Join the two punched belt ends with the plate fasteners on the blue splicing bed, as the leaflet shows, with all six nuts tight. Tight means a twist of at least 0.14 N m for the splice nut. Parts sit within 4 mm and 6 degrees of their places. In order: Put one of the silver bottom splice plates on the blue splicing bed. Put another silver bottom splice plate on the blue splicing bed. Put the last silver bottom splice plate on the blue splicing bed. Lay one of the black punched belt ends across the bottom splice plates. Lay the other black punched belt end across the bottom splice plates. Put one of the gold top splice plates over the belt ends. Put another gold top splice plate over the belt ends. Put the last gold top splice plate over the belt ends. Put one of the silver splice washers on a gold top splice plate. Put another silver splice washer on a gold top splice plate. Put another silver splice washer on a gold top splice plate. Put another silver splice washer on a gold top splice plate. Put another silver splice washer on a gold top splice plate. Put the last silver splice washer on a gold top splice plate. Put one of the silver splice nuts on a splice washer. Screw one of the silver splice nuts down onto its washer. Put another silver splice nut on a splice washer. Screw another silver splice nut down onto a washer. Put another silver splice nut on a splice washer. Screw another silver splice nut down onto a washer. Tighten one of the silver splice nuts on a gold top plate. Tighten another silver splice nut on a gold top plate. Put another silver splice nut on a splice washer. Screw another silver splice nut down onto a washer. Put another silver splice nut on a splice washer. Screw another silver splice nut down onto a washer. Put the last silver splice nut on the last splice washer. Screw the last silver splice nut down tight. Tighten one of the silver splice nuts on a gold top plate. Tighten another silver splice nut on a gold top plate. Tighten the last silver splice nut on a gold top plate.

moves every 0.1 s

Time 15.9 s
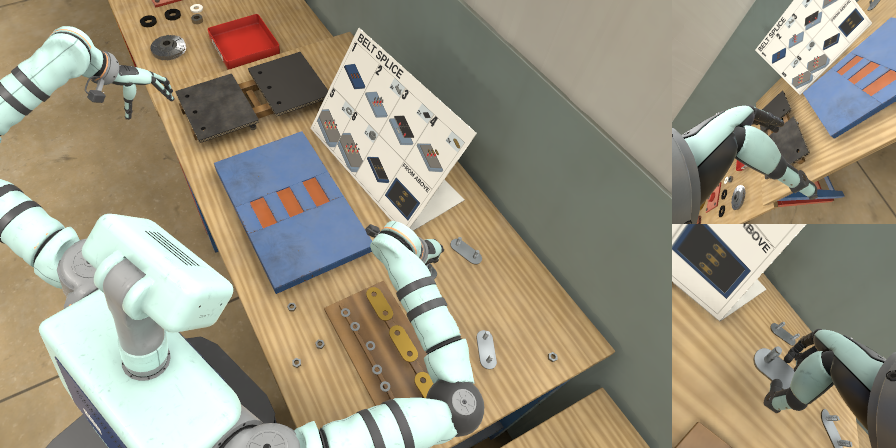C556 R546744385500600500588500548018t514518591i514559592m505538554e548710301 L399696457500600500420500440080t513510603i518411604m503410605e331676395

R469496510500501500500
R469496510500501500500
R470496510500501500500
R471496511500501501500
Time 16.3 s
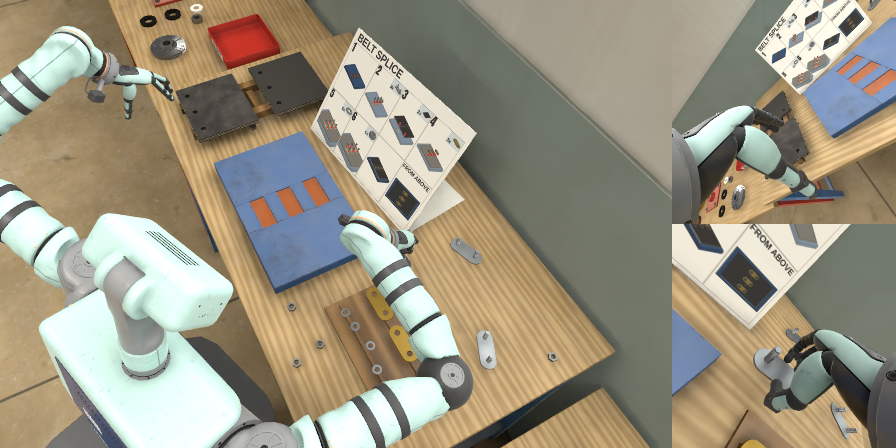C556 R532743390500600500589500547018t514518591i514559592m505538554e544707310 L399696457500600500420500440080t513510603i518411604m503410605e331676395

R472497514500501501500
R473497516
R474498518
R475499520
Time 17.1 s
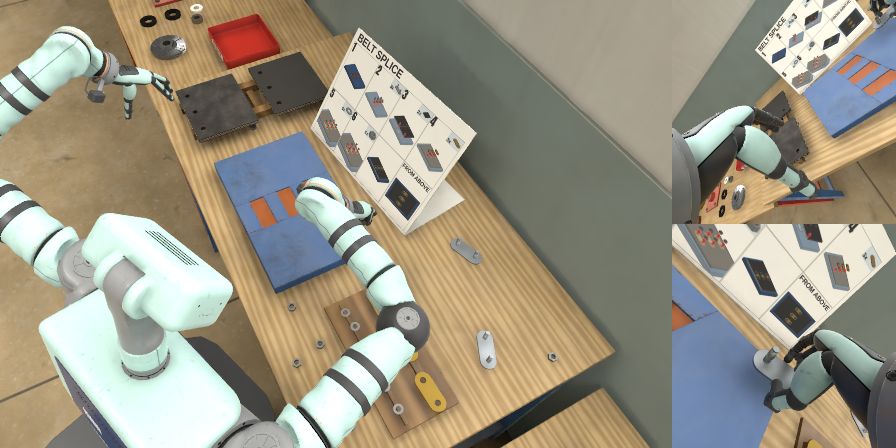C556 R511743409500600499589501546018t514518591i514559592m505538554e529704332 L399696457500600500420500440080t513510603i518411604m503410605e331676395

R481499526
R481498525
R481498525
R481498525
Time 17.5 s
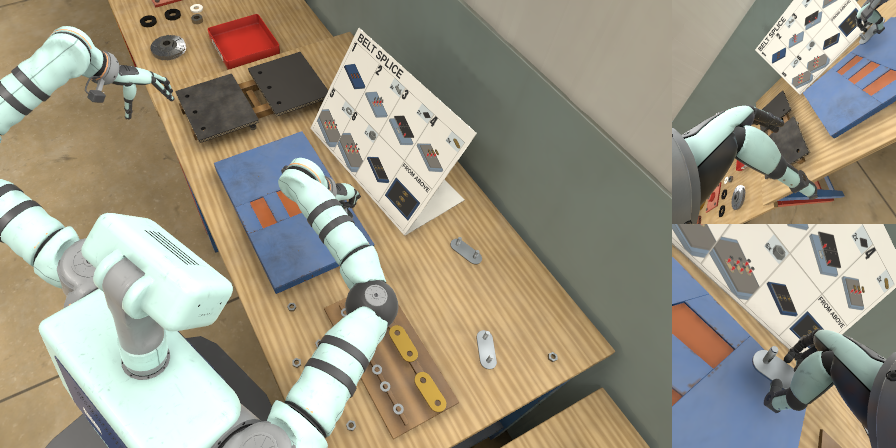C556 R502743422499600499589501546018t514518591i514559592m505538554e516704342 L399697457500600500420500440080t513510603i518411604m503410605e331676395

R481498524
R482498524
R482498524
R483499523
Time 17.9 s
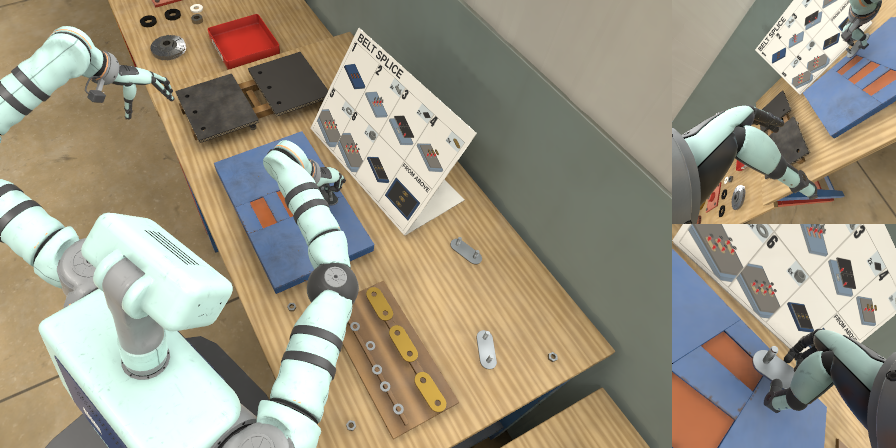C556 R494743433499600499589501546018t514518591i514559592m505538554e499703350 L399697457500600500420500440080t513510603i518411604m503410605e331676395

R488498515
R495498505
R500498499t499501499i501495498
hold
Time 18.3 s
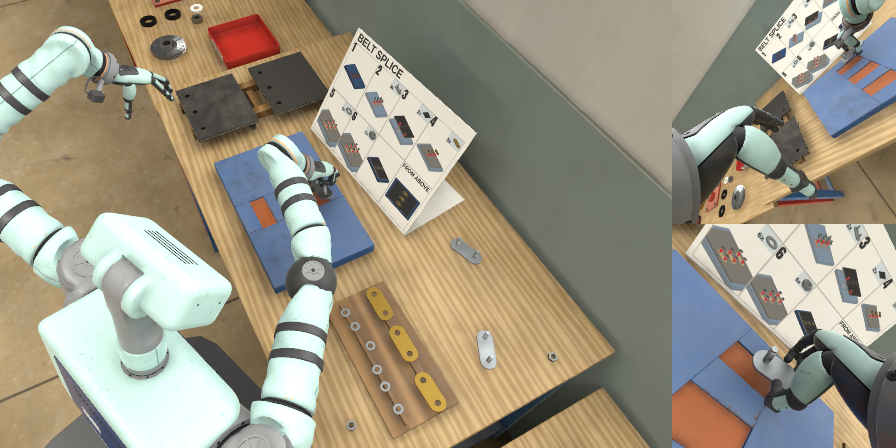C556 R492743436500600499589501546018t514518591i514559592m505538554e490702352 L399696457500600500420500440080t513510603i518411604m503410605e331676395

hold
hold
hold
hold
hold
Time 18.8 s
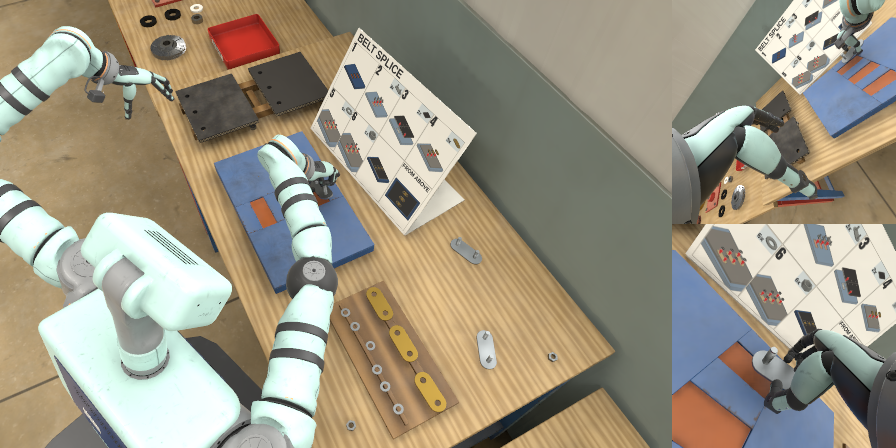C556 R492743436500600500589500546018t513517591i514559591m505538554e490702352 L399697457500600500420500440080t513510603i518411604m503410605e331676395

R501498496
R500498496500501500500
hold
hold
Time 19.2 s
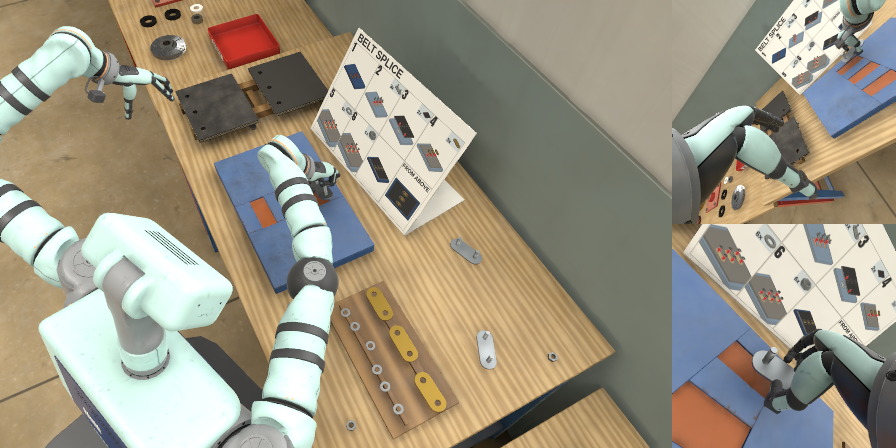C556 R492743436500600499589500545018t513517591i514559591m505538554e490702352 L399696457500600500420500440080t513510603i518411604m503410605e331676395

hold
R501498497
R501498496 B500501500
R501498494 B501503500
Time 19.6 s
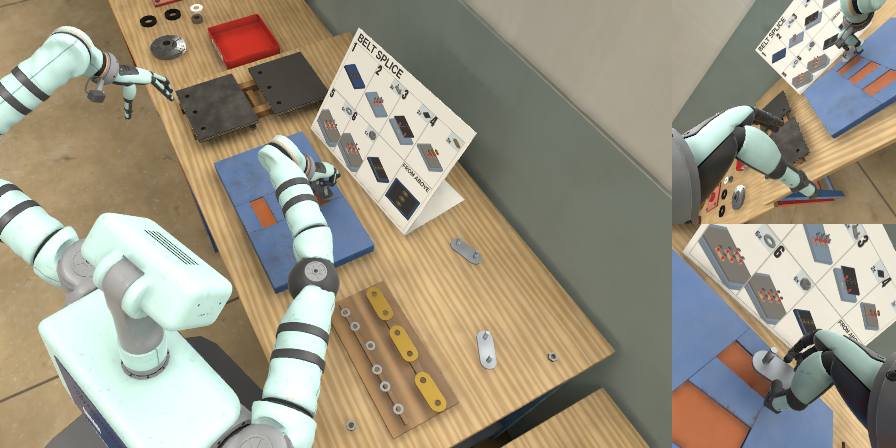C556 R492743436500600500589500545018t513517591i514559591m505538554e491702352 L399696457500600500420500440080t513510603i518411604m503410605e331676395

R502498493 B502504500
R502498493 B502505500
R503498492 B502506500
R503498491 B502508500
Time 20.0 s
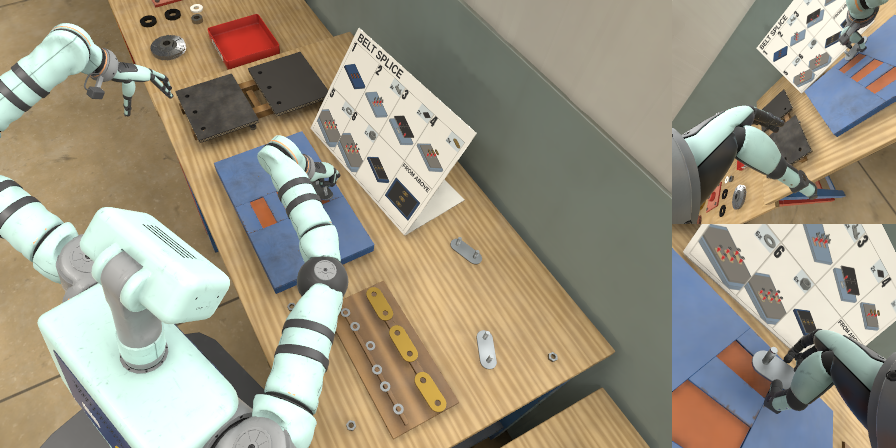C556 R492743436500600500589500545018t513517591i514559591m505538554e494703353 L398697460500600500420500440080t513510603i518411604m503410605e330676397

R505498489 B503509500
R504498489e515499496 B504510500
R505498489500500500500e515498495 B504511500
R507498488e514501494 B504512500
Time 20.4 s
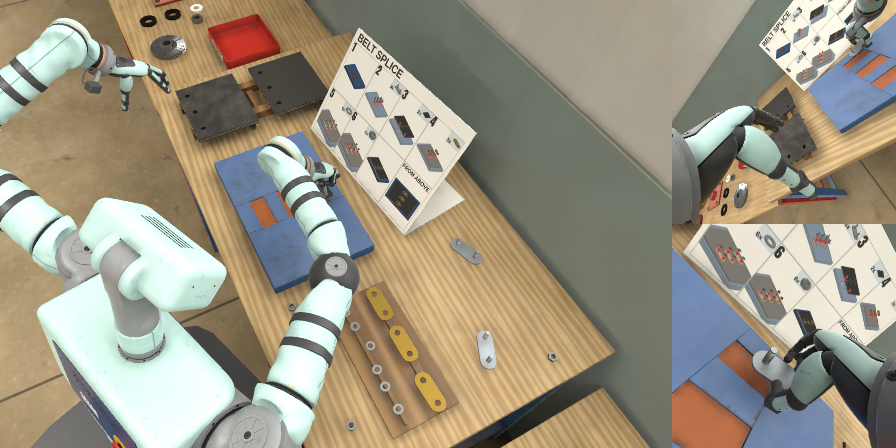C556 R492743436500600500589500545018t513517591i514559591m505538554e500703355 L396697464500600500420500440080t513510603i518411604m503410605e328676401

R507497486 B504512500
R506497485 B504513501
R506498484 B505514501
R507498485 B505515500
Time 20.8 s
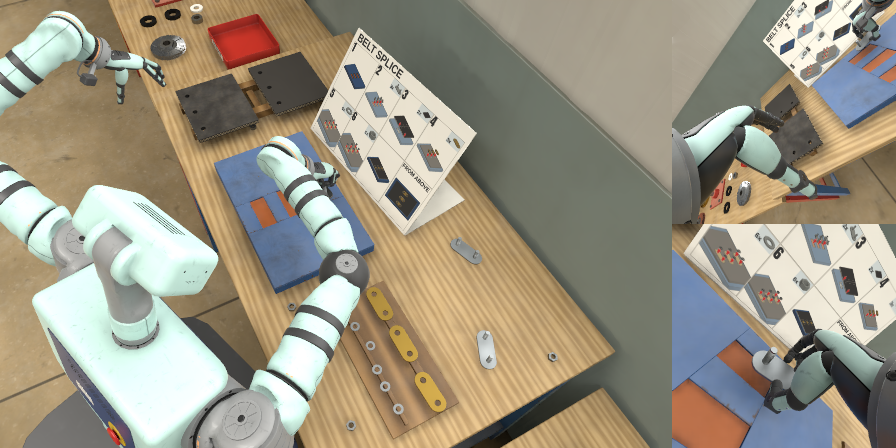C556 R492743436500600500589500546018t513517591i514559591m505538554e504703357 L392696470500600500420500440080t513510603i518411604m503410605e325676406

R507499486 B505515500
R507498485 B505515500
R508498483 B505515500
R508498483 B506516500
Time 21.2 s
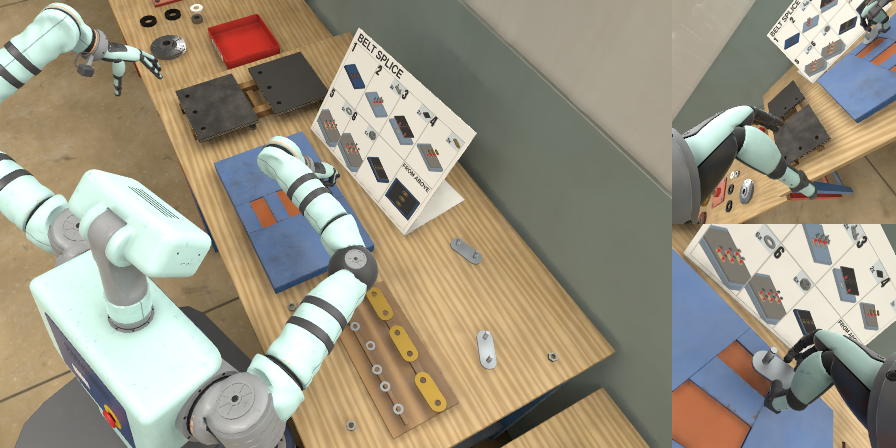C556 R492743436500600500589500546018t513517591i514559591m505538554e508704359 L389696476500600500420500440080t513510603i518411604m503410605e321676413

R507498484 B506516500
R507498485 B505515500
R508498485 B505515500
R507498484 B505515500
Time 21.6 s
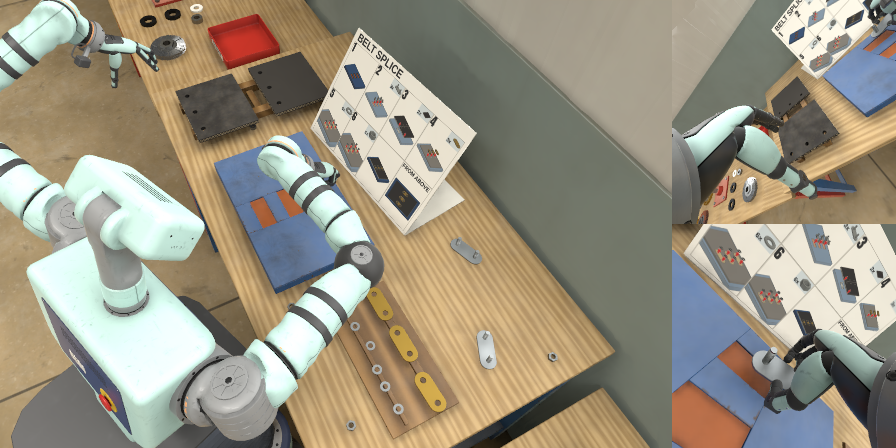C556 R492743436500600500589500545018t513517591i514559591m505538554e511703361 L386697482500600500420500440080t513510603i518411604m503410605e318676419

R506498485 B505514500
R506497486 B505514500
R507498487 B504513501
R506498488 B504512501
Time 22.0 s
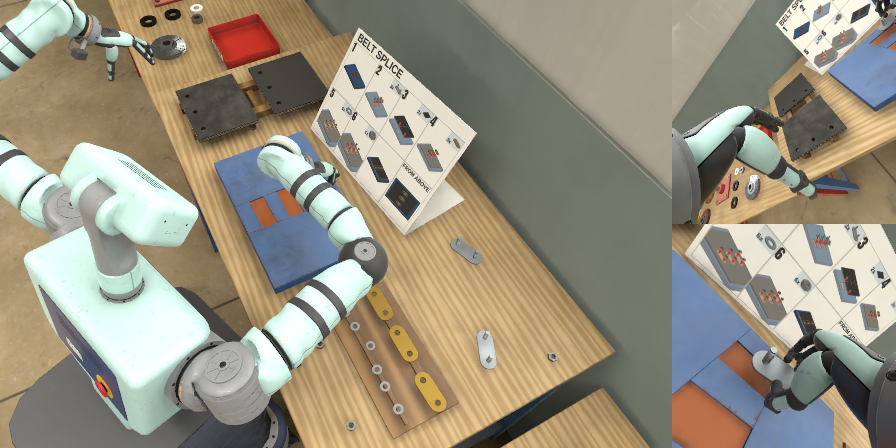C556 R491743436500600500589500546018t513517591i514559591m505538554e513703362 L382697488500600500420500439080t513510603i518411604m503410605e315676425

R505498487 B504511500
R506498488 B504511500
R505498490 B503510500
R503498492 B503508500
